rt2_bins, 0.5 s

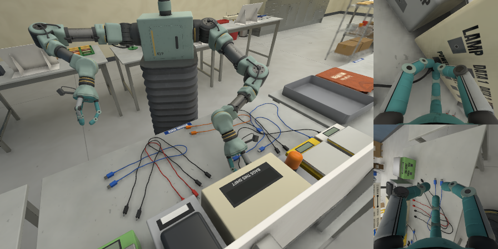R 503 -335 223, 74 0 -67, -67 0 -74, 27, tips 0 -21 146, 19 11 147, -18 11 147. L 672 315 52, 66 37 -65, 57 32 76, 2, tips 0 2 142, 12 -5 146, -11 -5 146. Base. Camera 1102 92 670, -77 -1 -63, 2 100 -4

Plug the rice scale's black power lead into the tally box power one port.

0 128 128 128 128 128 128 207 128 128 128 128 128 128 128 128 128 121 125 132 128 128 128 248 128 139 135 152 117 145 105 117 144 128 128 128
